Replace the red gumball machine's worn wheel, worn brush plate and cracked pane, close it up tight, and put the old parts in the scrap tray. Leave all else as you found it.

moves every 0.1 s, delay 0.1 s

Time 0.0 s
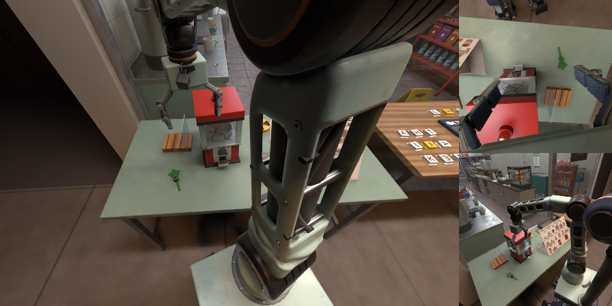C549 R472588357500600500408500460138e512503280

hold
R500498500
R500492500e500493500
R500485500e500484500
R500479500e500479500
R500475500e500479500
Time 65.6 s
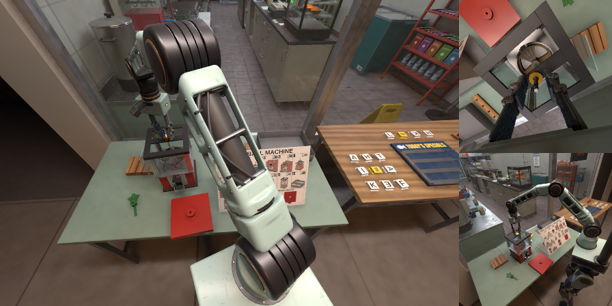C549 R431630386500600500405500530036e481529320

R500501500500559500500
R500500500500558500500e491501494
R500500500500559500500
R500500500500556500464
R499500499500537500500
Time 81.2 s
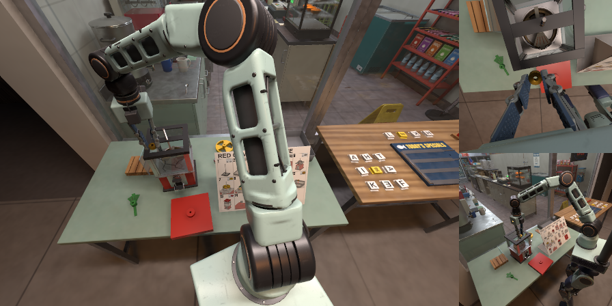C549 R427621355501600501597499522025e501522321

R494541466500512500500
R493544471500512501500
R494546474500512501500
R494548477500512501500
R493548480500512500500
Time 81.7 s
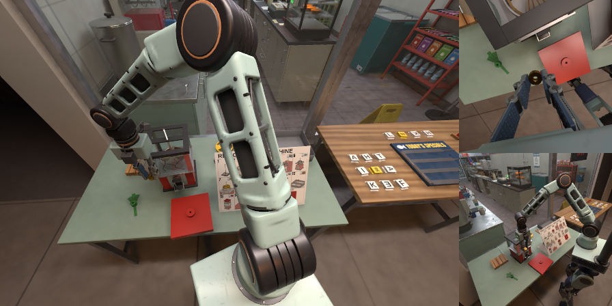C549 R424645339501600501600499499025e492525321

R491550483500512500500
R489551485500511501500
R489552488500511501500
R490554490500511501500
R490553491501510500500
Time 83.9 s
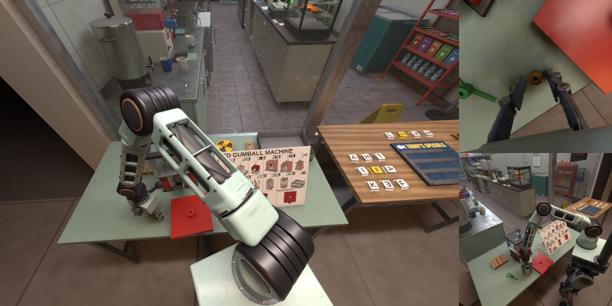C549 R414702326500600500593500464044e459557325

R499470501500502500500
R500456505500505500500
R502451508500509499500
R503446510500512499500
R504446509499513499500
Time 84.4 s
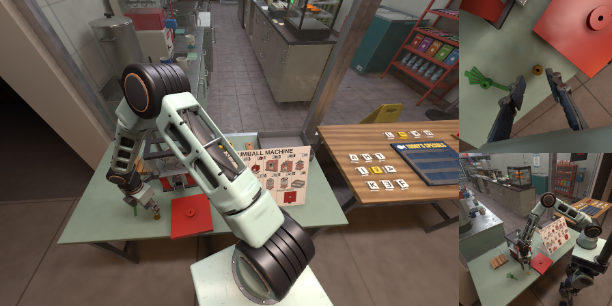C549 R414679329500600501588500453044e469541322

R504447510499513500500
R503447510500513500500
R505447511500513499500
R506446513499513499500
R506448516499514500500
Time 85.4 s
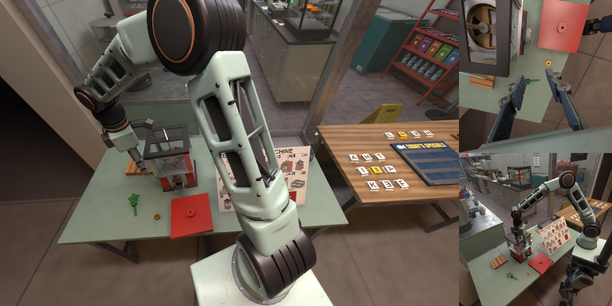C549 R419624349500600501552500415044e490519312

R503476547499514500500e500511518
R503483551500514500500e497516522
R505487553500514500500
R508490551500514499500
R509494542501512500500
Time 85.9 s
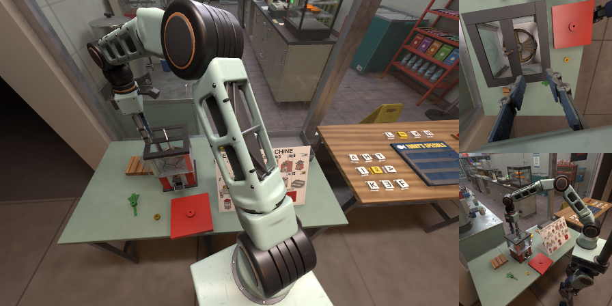C549 R422614376500600499528499404044e489527322

R507499530501508500500
R505500517501505500500
hold
hold
hold
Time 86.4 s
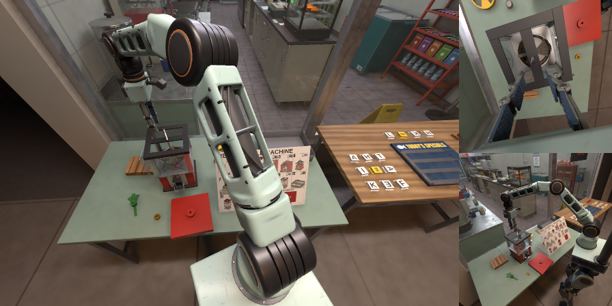C549 R424614384500600500520500402044e488531326

R499513500
R499527500
R499538500
R499538501
R499531500
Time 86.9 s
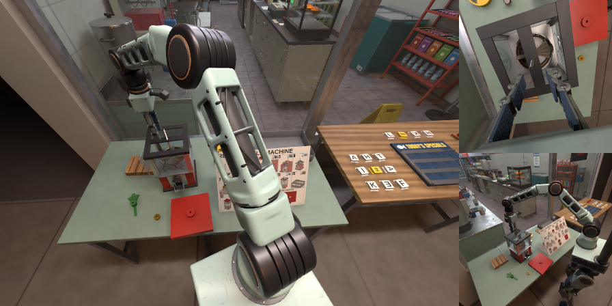C549 R423628384500600500520500402044e486534328

R499521499
R500511499
hold
hold
R500499500500500500460
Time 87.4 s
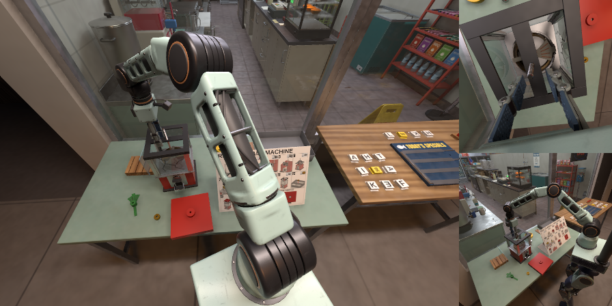C549 R423634384500600500520500402044e486536329

R500500500500500500460
R500500500500500500460
hold
hold
hold
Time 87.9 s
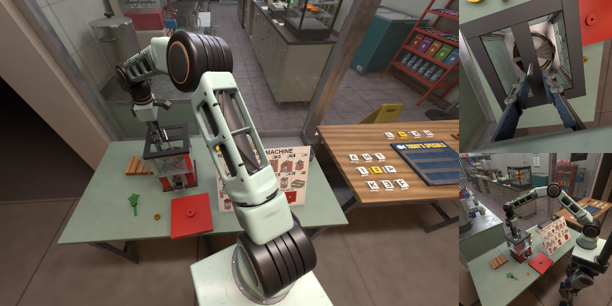C549 R423634384500600500520500402027e486536329

hold
hold
R500489500
R499477500
R499464499
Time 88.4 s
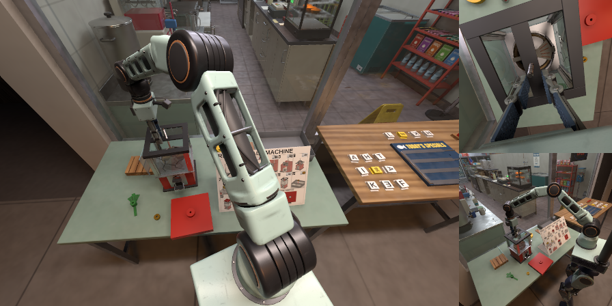C549 R423629384500600500520500402027e486534328

R499458499
R499460498
R499469498
R500483500
hold
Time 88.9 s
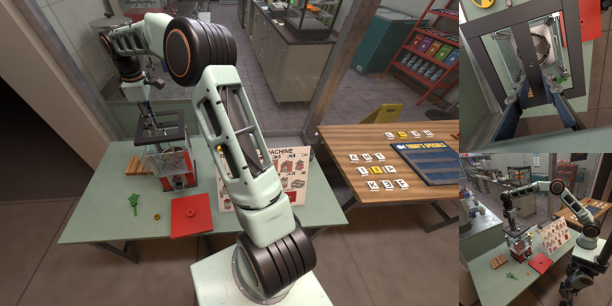C549 R423611384500600500520500402027e487530325

R500500500
hold
R501499497
R505494486
R510490473
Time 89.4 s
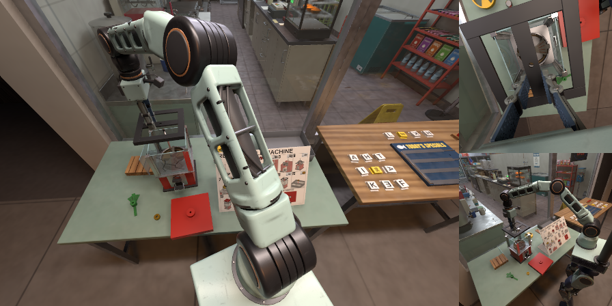C549 R424611381500600500520500402027e489528323

R513489459
R515494450
R516503448
R518511449
R518519452499499499500
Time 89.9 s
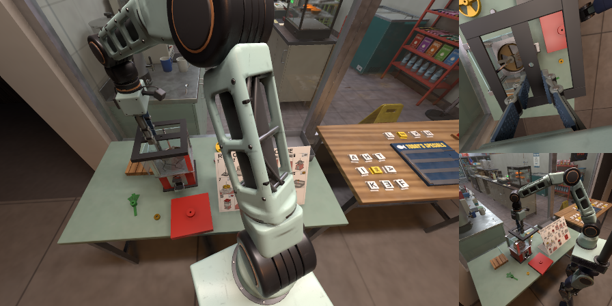C549 R432611356500600501520501402027e499513305

R517525456
R517532461
R516539466
R514544473
R512548478
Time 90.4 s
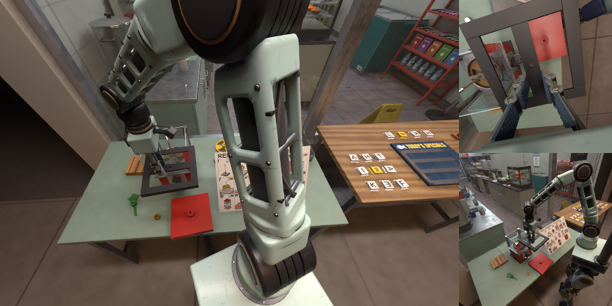C549 R440627337500600501521501402027e502509297

R511549484
R509551487
R508552490
R507553492
R505553495
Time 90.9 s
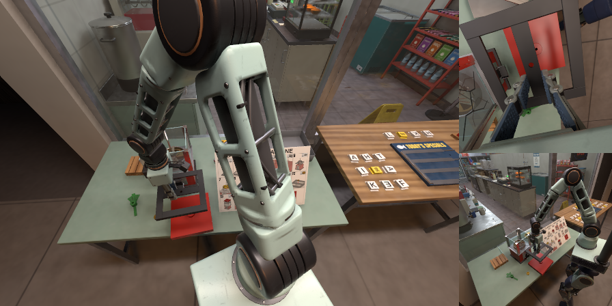C549 R445658329500600500521500402027e491517308

R503549497
R503542497
R503532498
R502516499
R500504500
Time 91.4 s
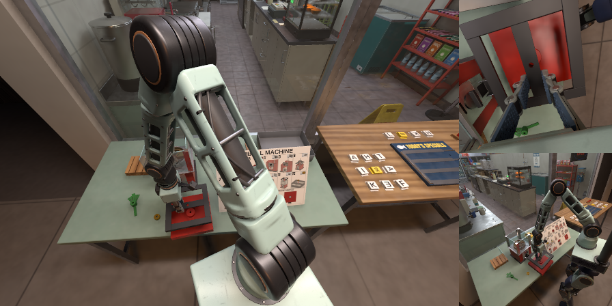C549 R447678328500600500521500402027e479528316

R500499500500500499500
hold
hold
R500511500
R500523500
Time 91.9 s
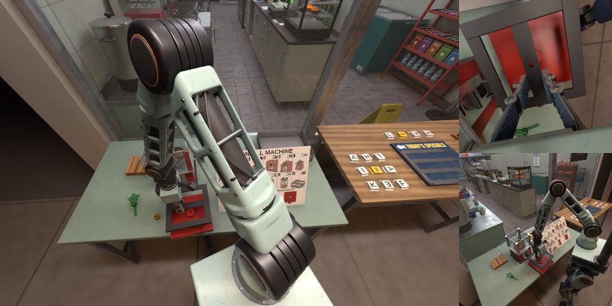C549 R446680328501600500521500402027e477529317

R501529500
R502528499
R502522499
R501513500
R500506500
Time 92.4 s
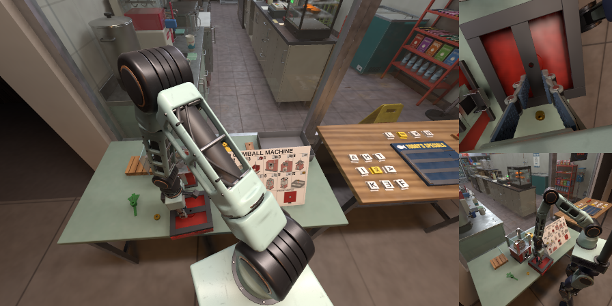C549 R447693328501600500521500402027e468539319

hold
hold
R500501500500500500517
hold
hold
hold
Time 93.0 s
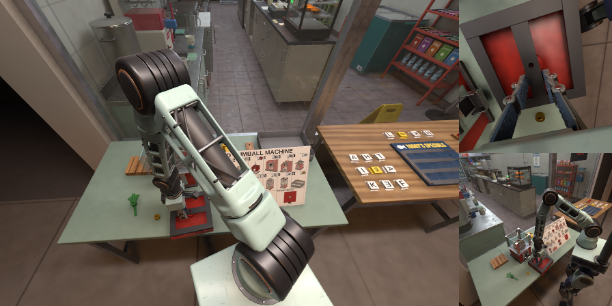C549 R447694328501600500521500402043e468539319

hold
hold
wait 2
R500485501
R500468502
R499454506
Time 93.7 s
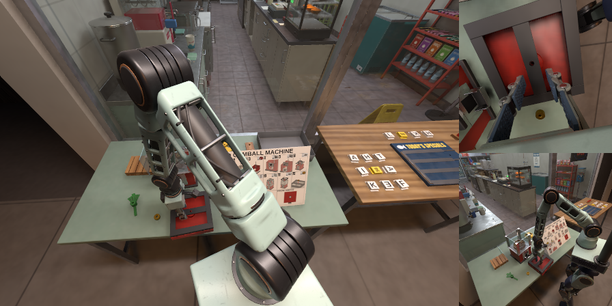C549 R447687328501600500521500402044e473534318

R497447510500500500482
R495446513
R494447515499500500500
R494448517
R494447519
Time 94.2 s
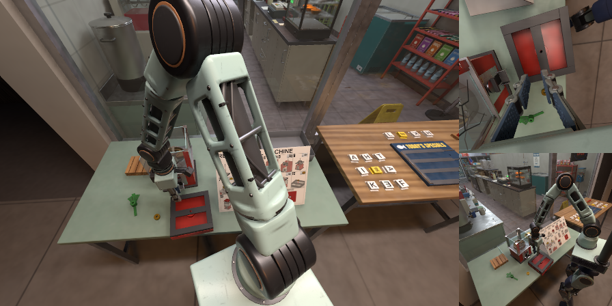C549 R445658336500600501521501402026e492518311

R493448521
R492450524
R490453527
R488456532
R485465538
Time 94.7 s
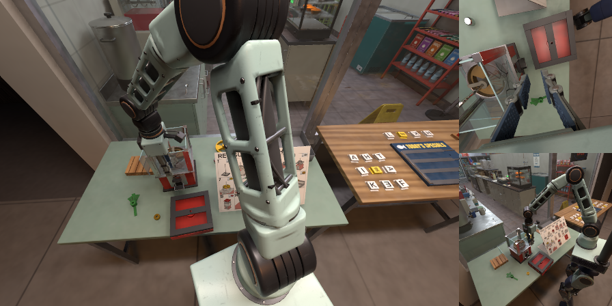C549 R440631349500600500521500402026e500513307

R483474542
R486486538
R490495531
R494500517
hold
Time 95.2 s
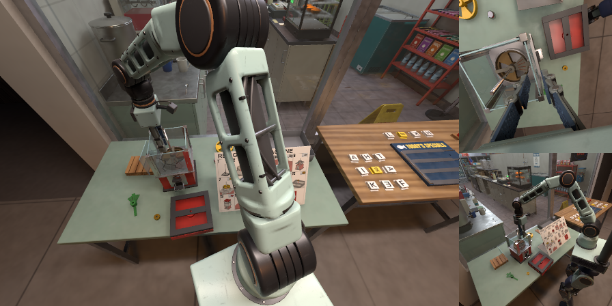C549 R434624366501600499521499402026e496520316

hold
hold
R501511500
R502523500
R502529500
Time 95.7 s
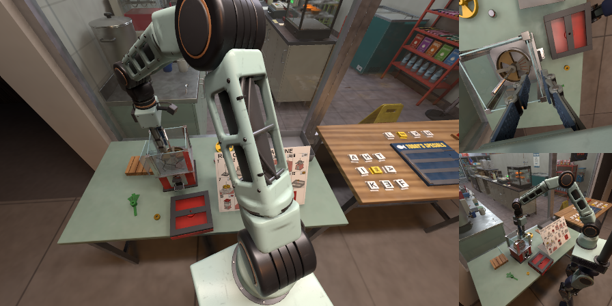C549 R434628366500600500521500402026e496521317

R502530500
R501524500
R500517499
hold
R500502500
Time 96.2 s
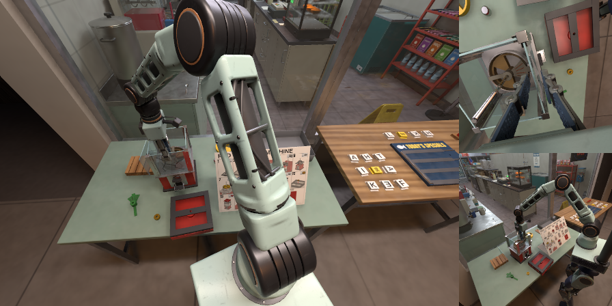C549 R434639366501600500521500402026e494524320

hold
R500500500500501500474
hold
hold
hold
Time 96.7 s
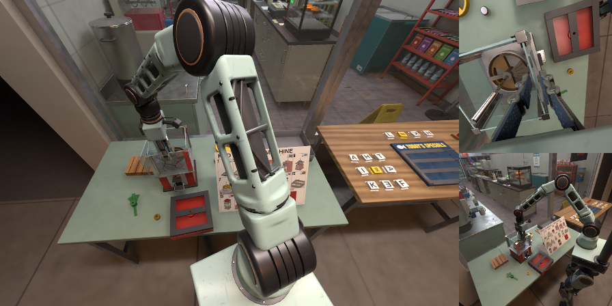C549 R434639366500600500520500402007e493524320

hold
hold
hold
hold
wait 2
R501491500
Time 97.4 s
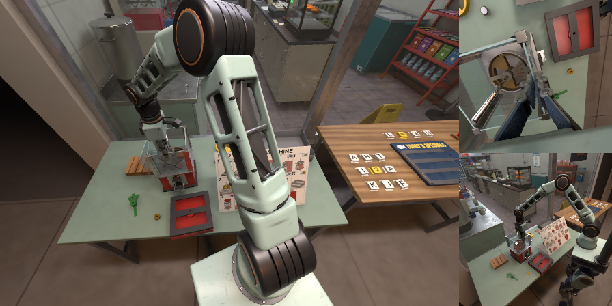C549 R434639366500600500520500402002e494524320

R501480500
R501469500
R500461501
R500457501
R501456501e510491490
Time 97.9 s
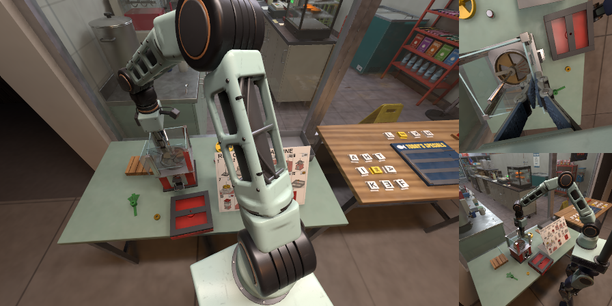C549 R435627366500600500520500402002e496520316

R501457500
R501458499
R499461499
R499469499
R499483500
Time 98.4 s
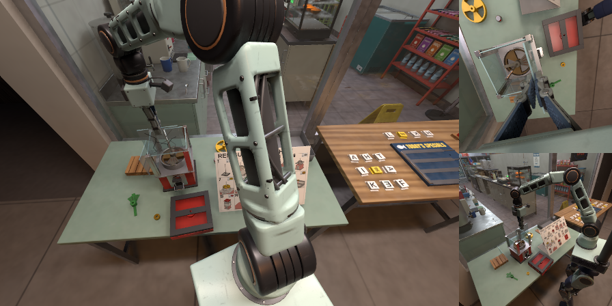C549 R435602366500600500520500402002e500515310

hold
hold
hold
R515496506500505498500
R531491512501510496500
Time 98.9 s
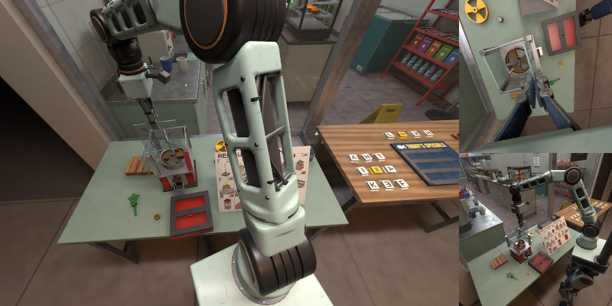C549 R435599366501600500520500402002e500515309

R543489518501514494500
R547491521502517492500
R549496523502517491500
R549500523503517491500
R550505524503517492500
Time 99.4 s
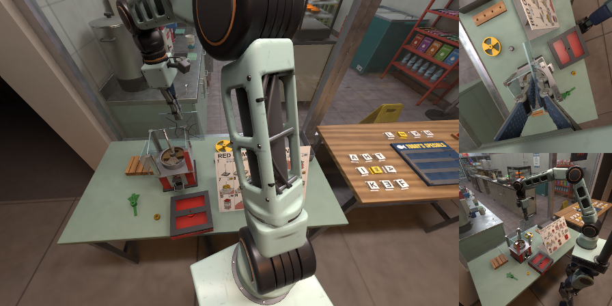C549 R459596377514599501491502400002e505513309

R549509523504516493500
R548514524504515493500
R548519524504514493500
R545522524504513493500
R545524524505513493500
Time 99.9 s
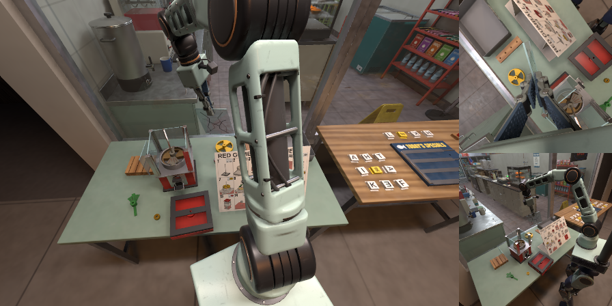C549 R485603390527596501463512408002e507516314

R542525523506512494500
R543527522506512494500
R544527521506512494500
R543526520506512494500
R542526520506513494500
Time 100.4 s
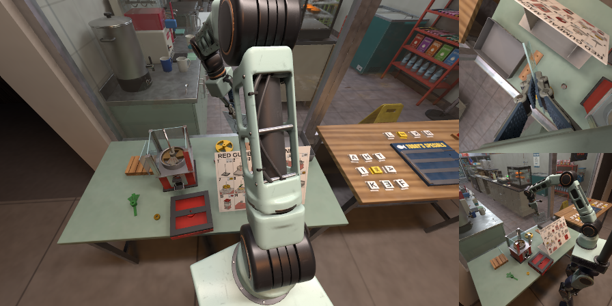C549 R509618402538592503445525420002e508522323

R542526520507512494500
R544527521507512494500
R545527521507512494500e507520521
R544526520508512494500
R543526519508512494500
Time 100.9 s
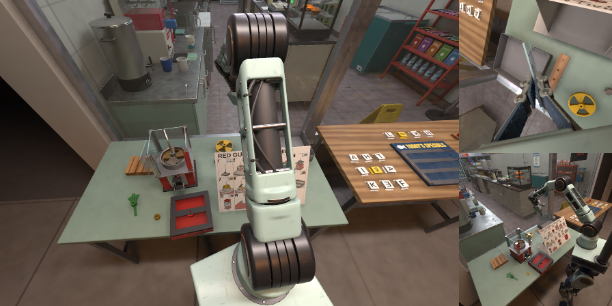C549 R533632414549587503431540439002e511533335

R543526520509511494500
R544527521509511494500
R546527521509511493500
R546527521509511493500
R545526520510510494500
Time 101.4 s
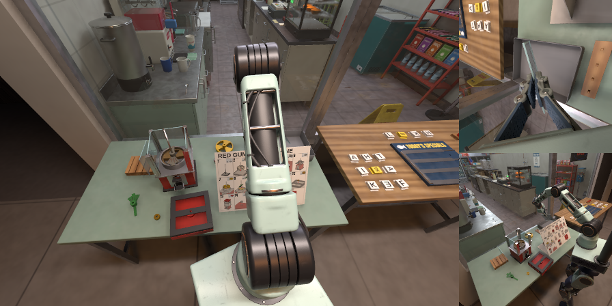C549 R558647425559580503426556463002e514550347

R544525519511510494500
R545526518511510494500
R544526518510510494500
R536521515509507495500
R525514511507505496500
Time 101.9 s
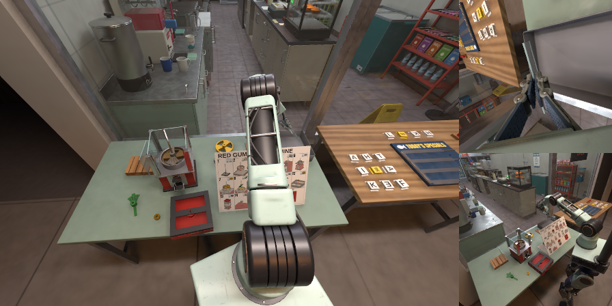C549 R582661434568573504428568488002e520571355

R512506506
R503502502
hold
hold
hold
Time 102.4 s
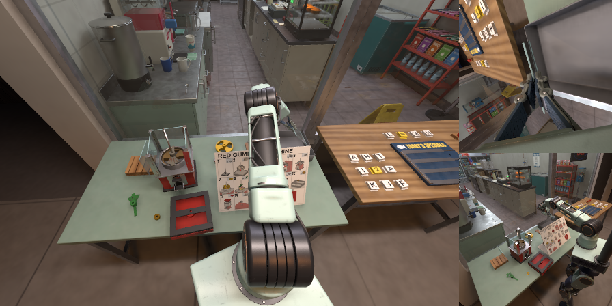C549 R587664437570571505429571494002e522574356

hold
R506513500
R512527500
R516538501
R515537502
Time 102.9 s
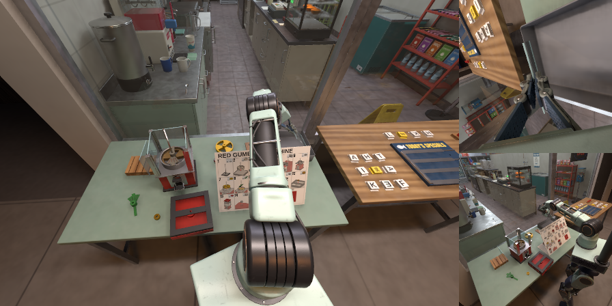C549 R591674437570571505429570494002e525583357

R510531501
R504521501
R501510500
R500503500501500500500
hold
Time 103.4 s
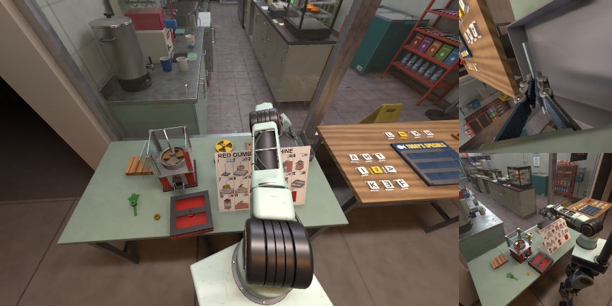C549 R594683437571571505430571494002e527593357

hold
R500500500500500500524
hold
hold
hold
hold
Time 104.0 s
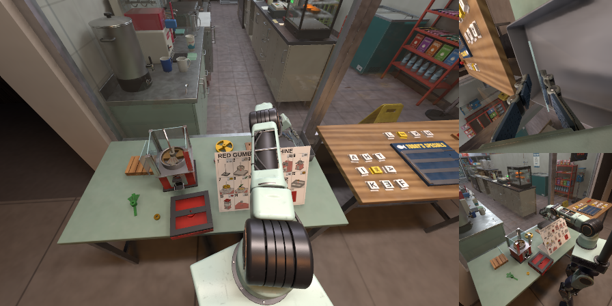C549 R594684437571571505430571494030e527593357

hold
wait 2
R492509500500500506500
R485518499499500511500
R484523500499500513500
R486525500499500513500
